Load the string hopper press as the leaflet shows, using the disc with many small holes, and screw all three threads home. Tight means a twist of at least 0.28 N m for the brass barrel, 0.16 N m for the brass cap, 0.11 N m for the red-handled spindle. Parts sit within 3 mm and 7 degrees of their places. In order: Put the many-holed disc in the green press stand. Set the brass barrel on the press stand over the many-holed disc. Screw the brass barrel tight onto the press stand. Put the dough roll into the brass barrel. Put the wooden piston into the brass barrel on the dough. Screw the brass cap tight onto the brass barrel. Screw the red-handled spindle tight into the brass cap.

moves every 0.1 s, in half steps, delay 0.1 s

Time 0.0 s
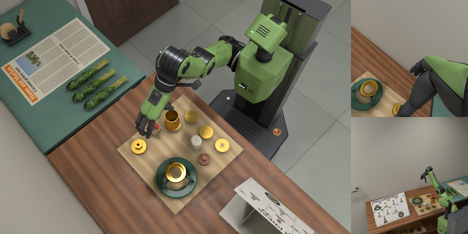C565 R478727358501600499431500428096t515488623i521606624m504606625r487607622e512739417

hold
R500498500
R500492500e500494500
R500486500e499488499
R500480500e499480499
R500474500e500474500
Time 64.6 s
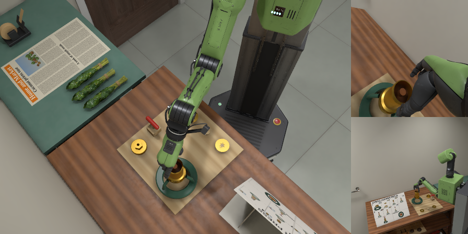C565 R486764335501600499448500415055t515499625i515594626m507544574r490540566e519748419

R464510532500516500500
R456526541500520500500
R448540547500524500500
R440550555500526500500
R437554557500526500500
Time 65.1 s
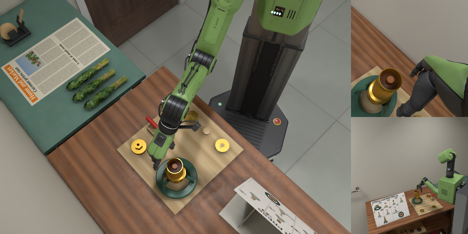C565 R477769343501600499435500424055t515499625i515594626m507544574r490540566e514749426

R439554556500526500500
R440554555500526500500
R439554556500526500500
R440550553500524500500
R444548549500520500500
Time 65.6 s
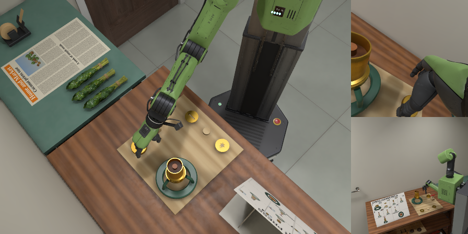C565 R461783358501600499419500442055t515499625i515594626m507544574r490540566e506750440

R455544539500516500500
R465536529500512500500
R477526521
R485516514501502502500
R493508508
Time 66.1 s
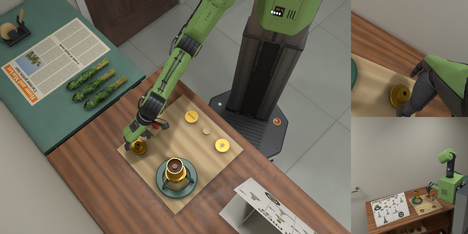C565 R451794366501600499412500453055t515499625i515594626m507544574r490540566e502749445

hold
R500500500
R500500500
hold
R500506500
R500516500500498500500
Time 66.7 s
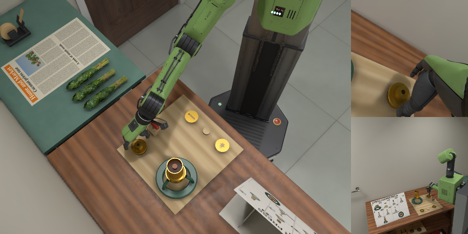C565 R450795368500600499412500453055t515499625i515594626m507544574r490540566e502749446

R501526497500496500500
R499534498500496500500
R500536500500496500500
R501532502498496501500
R501524502498496501500
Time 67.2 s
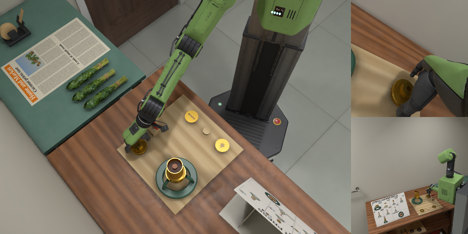C565 R450803367501600499413500450055t515499625i515594626m507544574r490540566e503750445

R502516499
R502510499500498500500
hold
hold
hold
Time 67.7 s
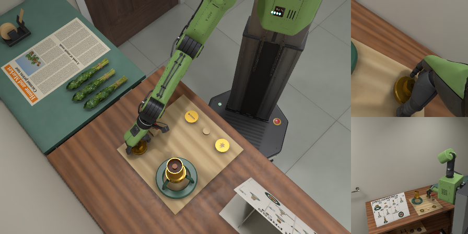C565 R450806367500600498414500449055t515499625i515594626m507544574r490540566e504750444

hold
Rt500503500i500497500
Rt500504500i500496500
Ri500496500
Rt500503500i500496500
Rt500503500i500496500
Rt500503500i500496500
Rt500503500i500496500
Rt500503500i500496500
Rt500499500i500500499
Rt500506500i501494500m500500499r500500499
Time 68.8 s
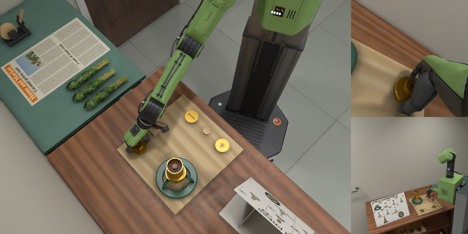C565 R450806367500600498414500449044t515505625i515585625m507544574r490540566e504750445

Rt500513500i501487500m500500497r500500497
Rt500518499i501483499
Rm500500497r500500497
R500498500t501518498i501482498m500500497r500500497
R502488499m500500497
R506474495500502500500m500500497r500500497
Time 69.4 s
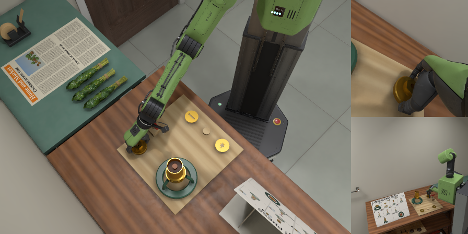C565 R450806368500600499414500449041t515508624i515583625m507544570r490540561e504750445

R512458487t501518499m500500497
R520444481500498500500m500500497r500501497
R532432470500494500500
R542426463500490500500m500500497r500501498
R547422460500488500500
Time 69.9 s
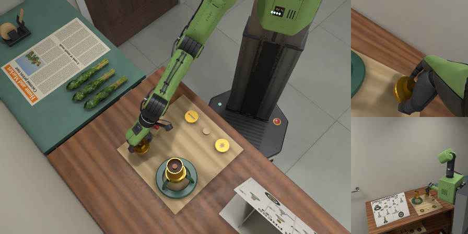C565 R455793363500600498415499447041t515508624i515583625m507544565r490541557e504750444

R549422459502486499500
R550422457502484499500m500501499r499501499
R548422458500482500500
R548422458500482500500
R551424458500480500500
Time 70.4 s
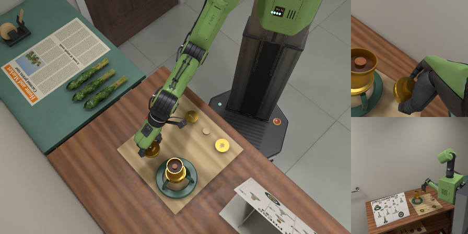C565 R467772352500600499424499435042t515508624i515583625m507545563r489543556e507750436

R554436452500476500500
R559452448500474500500
R559470448502474499500
R556486451500474500500
R545504461500478500500
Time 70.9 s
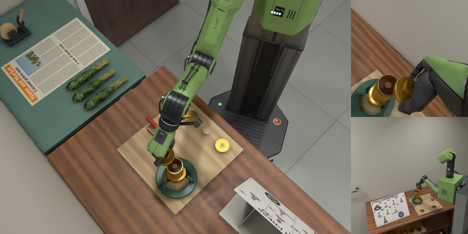C565 R481759340501600499440500420042t515508624i515583625m507545563r489543556e514747422

R536516473500484500500
R521520485499492498500
R512516492499496498500
R505508497
R502502499
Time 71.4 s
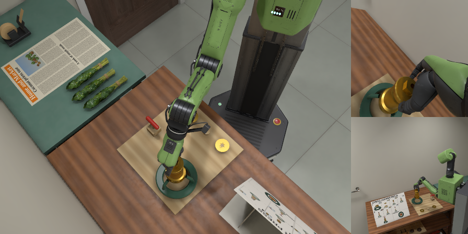C565 R487763334501600500449500414042t515508624i515583625m507545563r489543556e520747418

hold
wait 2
R501502502
R503508501
R503510501
R500510500
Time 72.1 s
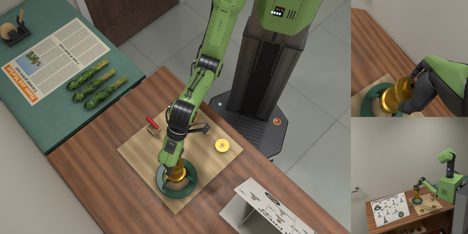C565 R487764334501600499449500414042t515508624i515583625m507545563r489543556e520748418

R500508500
R500508500
R500504500
hold
hold
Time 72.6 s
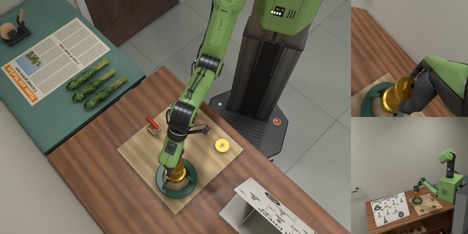C565 R487766334501600499449500414042t515507624i515583625m507545563r489543556e520748419

R504504512t500509500i501491500
R506504526t500501500i500501500
R496504545500508500500t500497500
R483506558502514499500t500493500i500497500
R487504563502514499500t500493500i500494501
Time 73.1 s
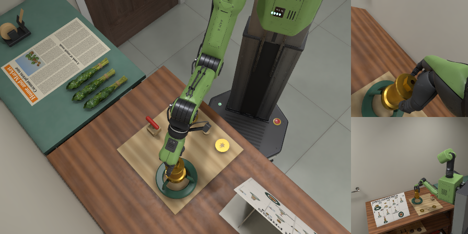C565 R487766338501600498447499415046t515509625i514594624m507545563r489543556e521750423

R503504559502510499500t500492500i502498502m500499503r500499502
R525502548502502499500t500495500m500499507r500499505
R541500535502494499500m500498507r500499506
R551500517500486500500i502498501m500500506r501499506
R557500498500480500500i504498501m500500505r501499505
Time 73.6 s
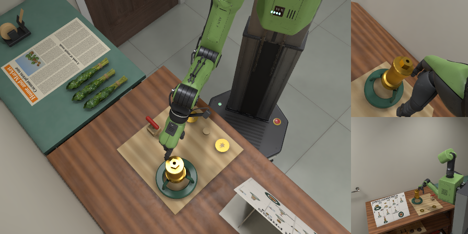C565 R488767351501600499441500419055t515500625i513596625m507544568r489541559e521754434

R557500471500476500500i505501500
R549502450502476499500i505506499r500500502
R527502439502482499500i503511499
R503502440i502515498
R479502450500500500500i501515498
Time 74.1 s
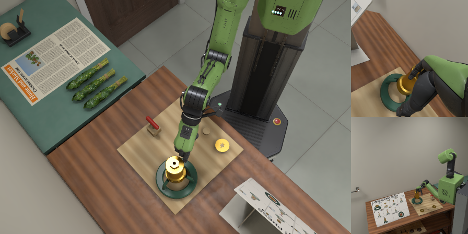C565 R500767346501600499457500410050t515500625i518585627m507543574r490541566e529754429

R463500463500506500500i501510498
R452498484500514500500i498505499
R447498502498518501500i497501499
R451498523498520501500i496497500
R459498539500518500500i496494501
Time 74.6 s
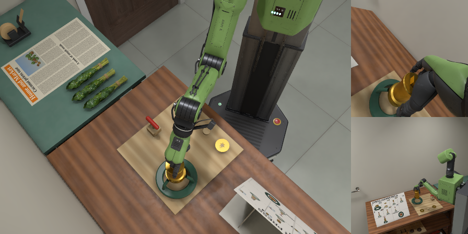C565 R491767338501600499451500413059t515499625i519603624m507543574r490541566e523751423

R476500550500516500500i497492502
R495500552500510500500i498490502
R520502548500502500500i499490502
R537502537500494500500i500491501
R548502520500486500500i502492501
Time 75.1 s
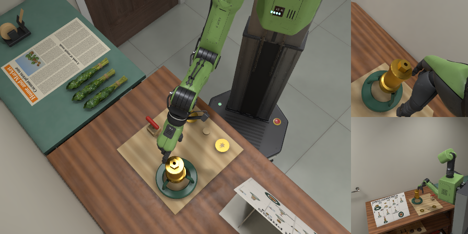C565 R487767350501600499441499419056t515500625i513597624m507543574r490541566e520753432

R555500499502480499500
R554502475502478499500i503500501
R546502454500478500500i503505501
R525502443500482500500i503510500
R502502438i502514499
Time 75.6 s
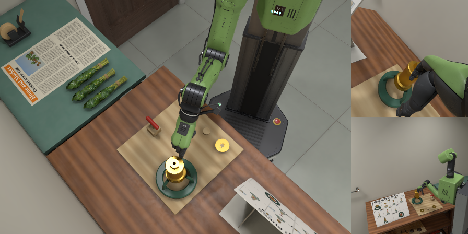C565 R499767350501600499454499411048t515499625i515582626m507543574r490541566e528755432

R478502448500498500500i500517498
R460500462500506500500i500515498
R447500484500514500500i499509498
R443498502500520500500i498503499
R446498523500520500500i496498500
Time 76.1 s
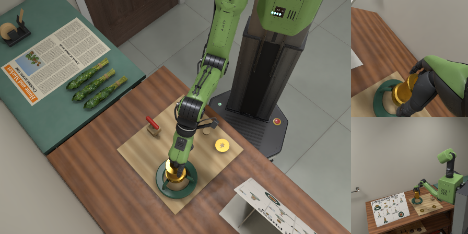C565 R494767338501600500454500411058t515499625i520602624m507543574r490541566e525751423

R456500538498520501500i496494501
R477500548498516501500i496491502
R496498549500510500500i497490502
R503498532i498490502
Ri499491501
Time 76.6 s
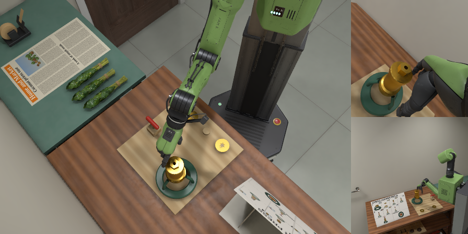C565 R486767347501600499441500419057t515500625i514600624m507543574r490541566e519753430

Ri500494501
Ri501497500
R503500501
R518500513500496500500i502501500
R535502525500492500500
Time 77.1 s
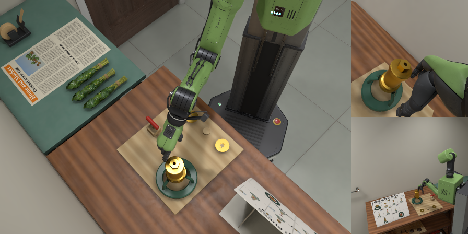C565 R486767349501600499441500420053t515499625i513590625m507543574r490541566e519753432

R549502518500486500500i503501501
R556502500500482500500
R556502474500478500500
R546502454500478500500i504508500
R527502443502484499500i504512499
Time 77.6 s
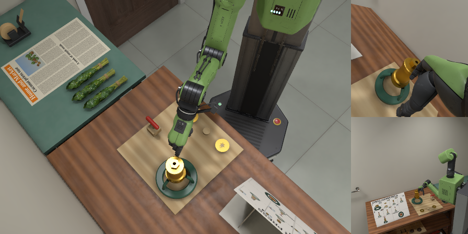C565 R495767353501600499449499414050t515499625i514586626m507543574r490541566e527756434

R506502441502490499500i502515498
R484502447500498500500i500516497
R468500460500504500500i498511497
R456500480500512500500
R449500497498518501500i497502499
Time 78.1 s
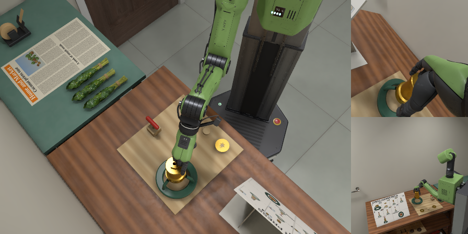C565 R497768339501600500457500410057t515499625i519599625m507543574r490541566e527752424

R450500516498520501500i498498501
R458498532500520500500i498494502
R473498545500516500500i497491502
R488502551500512500500i497489502
R494502546500510500500i499487502
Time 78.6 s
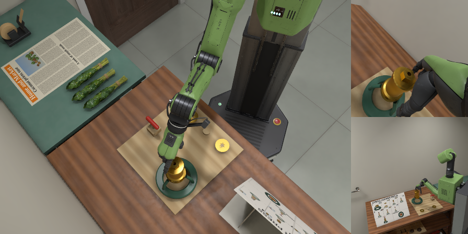C565 R486767343501600499444500417060t515499625i515604623m507543574r490541566e520752427

R497500529500506500500i501488502
R491500487i501493501
R487502453503494501500i501500500
R498502443505482504500i501504500
R514502452505472511500
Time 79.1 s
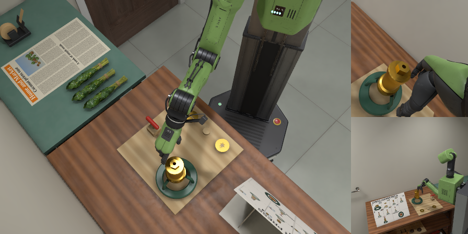C565 R484768347501600499440500420052t515499625i514590626m507543574r490541566e518751428

R522500464505468513500
R519496470505468513500
R513498478505470513500
R509500487505476513500
R505500493502486508500
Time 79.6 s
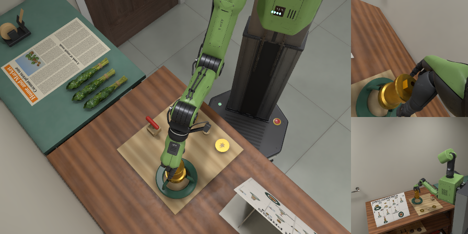C565 R487768335490599503465499406055t515499625i515594626m507543574r490541566e521749420

hold
hold
R501500502500500500500
Rt500503500i500496500
Rt500504500i500495500
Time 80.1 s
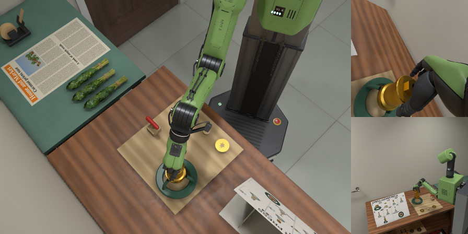C565 R488768334486599503471499404055t515499625i515594626m507543574r490541566e522749419

Rt500504500
R500500500t500504500i500495500
Rt500504500i500495500
Rt500504500i500495500
Rt500503500i500495500
Rt500503500i499500500
Rt500504500i500496500
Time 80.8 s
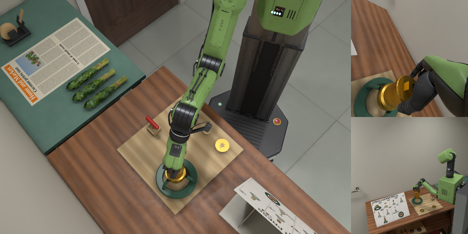C565 R488768334486599503471499404042t515507625i515585625m507543574r490541566e522749419

Rt501513499i501487499m500500498r500500498
Rt501521498i502477497m500500497r500500497
Rt501522498i502476497m500500497r500500497
Rt501524497i502475496m500500497r500500497
R500500500499508494500m500500497r500500497
R498498501497516490500m500500497r500500497
R496498502495520487500m500500497r500501497
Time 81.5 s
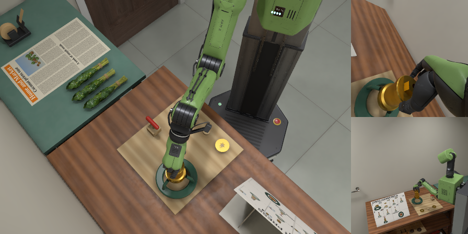C565 R488768334489599503467499406040t514509624i516583625m507544569r490541561e522749419

R496498502495522487500
R496500502495522487500t504524497m500500497r500501497
R496500502495520489500
R495500503495520489500
R495500503495520489500t506524497m500501498r500501499
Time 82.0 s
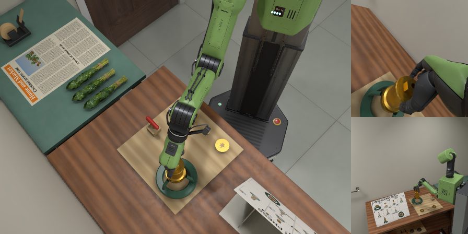C565 R487768334500600499450499413040t513509624i516583625m507544565r490542556e521749420

R496500502495516491500
R496500502497512495500
R496500502497508495500
R497500504498508496500t507525497
R497500504496508497500
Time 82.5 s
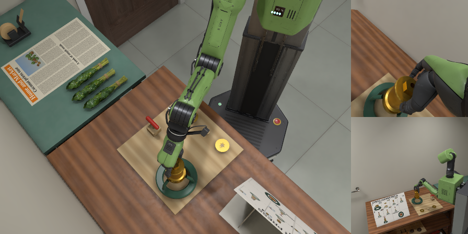C565 R487768335506600496442500419040t512509624i517583625m507545563r490543556e520749420

R496500502498508496500
R496500502497508495500t508525497i500476496
R496500502497508495500
R497500504495508496500
R497500504495508496500
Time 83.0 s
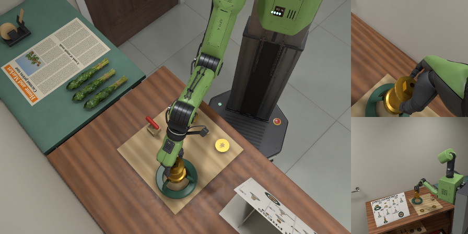C565 R487768335509599493436500423040t513509624i516583625m507545563r490543556e520749421

R497500504497508495500t509525497
R497500504497508495500
R497500504495508496500
R497500504495508496500
R497500504497508495500
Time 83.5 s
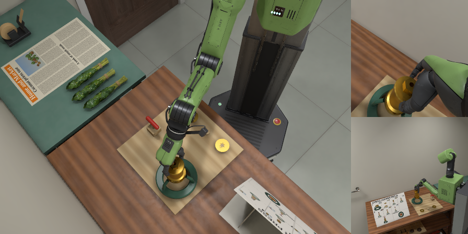C565 R487768335512599489432500427040t514509624i515583625m507545563r490543556e520750422

R497500504497508495500
R500500500500500500500
hold
hold
hold
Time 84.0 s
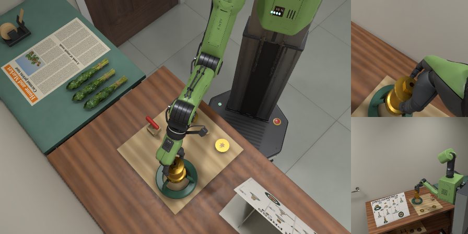C565 R487768335513598488431500428040t514509624i515583625m507545563r490543556e520750422

hold
R501498502t509523497i501477497
R499490503498502501500t504511500i500489500
R500480504496502500500t500499500i501500500
R497460508492504502500t500498500i500501500
R493448517493504504500t499497500i500502500
R482462543501506506500t500494500i500507500m500499502r500499502
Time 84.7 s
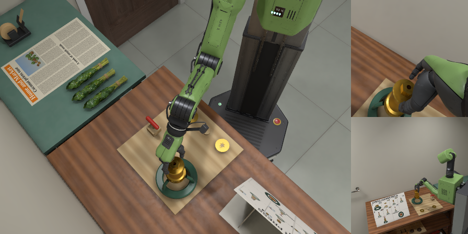C565 R487763336511598484430497429042t514508624i515585625m507545563r490543556e520750423

R468486566508508507500t501494500i500507500m500499506r500499505
R463512582512512505500m500498507r500497506
R463532586511516504500m500500506r500498506
R462542589508522503500m500500505r500499505
R459544588505526502500
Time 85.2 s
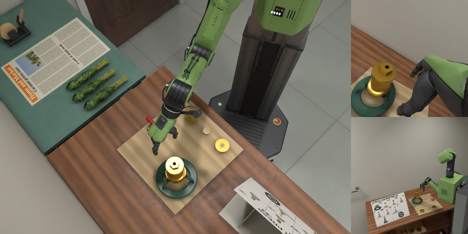C565 R479764355505599490422498437051t515501624i515592625m507543571r490540563e514752436

R457544587504526503500m500500503r500500502
R458542584505526502500
R462540580508522503500
R466536574511516503500
R472534559511512503500
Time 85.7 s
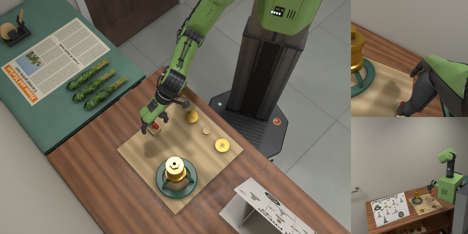C565 R469775377501600494410499455051t515501624i515592625m507543574r490540566e506752458

R478530545507510501500
R486524530
R492516515
R496508506500502500500
R499502503
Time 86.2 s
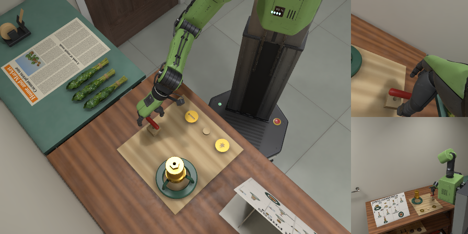C565 R465781386500600498408499461051t515501624i515592625m507543574r490540566e503750467

hold
hold
R503512501500496500500t500504500i500496500
R504524503500494500500t500511500i500488500
R504528503500492500500t500511500i500488500
R503526501500492500500t500511500i500488500
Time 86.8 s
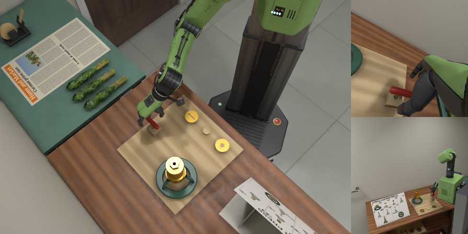C565 R465784386500600498409500459045t515506625i515587625m507543574r490540566e504750468

R503524501t500509500i500495500
R500518500500496500500t500502500i500496500
Rt500502500
Ri500496500
Rt501509499i501490499m500500498r500501499
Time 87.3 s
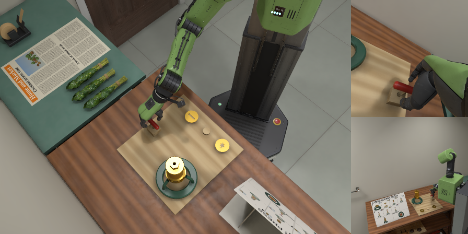C565 R465789386500600499411500455028t515516625i515576625m507543574r490540566e505751469

Rt500502500i500498500m500501500r500501500
Rt500503500i500497500r500500501
Rt499503500i499497500
Rt500504500
Rt500505500i500495500
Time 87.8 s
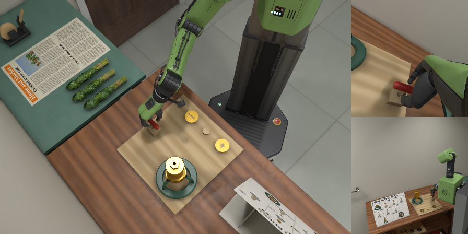C565 R465789386500600499411500455020t515522624i515569625m507544574r490540566e505751469

Rt500504500i500496500
Rt500504500i501496500
Rt500504500i501495500
Rt500505500
Rt500504500i500496500
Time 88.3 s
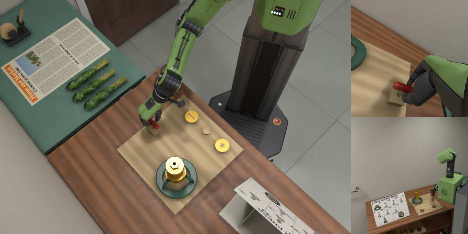C565 R465789386500600499411500455010t515529624i516562625m507544574r490540566e505751469

Rt500502499i500498499
Rt501506498i501493498m500499498r500500498
Rt501512496i502488496m500500497r500500497
Rt501514496i502487495m500500497r500500497
Ri502487495m500500497r500500497
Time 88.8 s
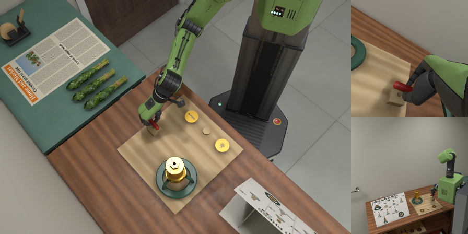C565 R465789386500600499411500455006t515531624i516560625m507544573r490540565e505751469

Rm500500497r500500497
Ri502488496m500500497r500500497
Rt501514496m500500497r500500497
R502498499
R502486499500504500500m500500497r500501497
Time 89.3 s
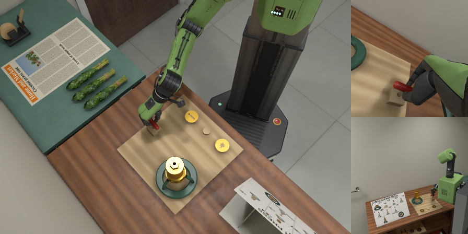C565 R465789386500600499411500455006t515531624i516559625m507544568r490540560e505751469

R502470499500506500500
R501452497500510500500i502487496m500500497
R504438491500510500500r500501499
R514430470500500500500
R524428450500490500500m500501499r500501499
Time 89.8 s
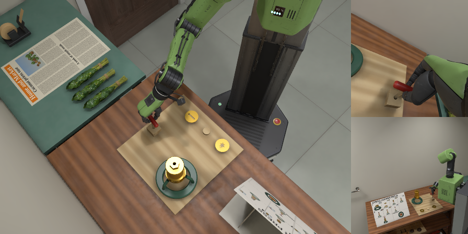C565 R466780386500600498408500461006t516531624i516559625m507544564r490541557e503750467

R532430434502480499500
R534432426502474499500
R534432422500472500500
R534434422500472500500
R536434421500470500500
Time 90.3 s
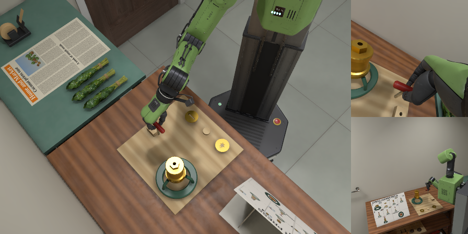C565 R473761369501600499416500445006t516531624i516559625m507545563r490542556e506751446

R535434419500470500500
R534434422500472500500
R536434425499472498500
R533442429500474500500
R529454434498476501500
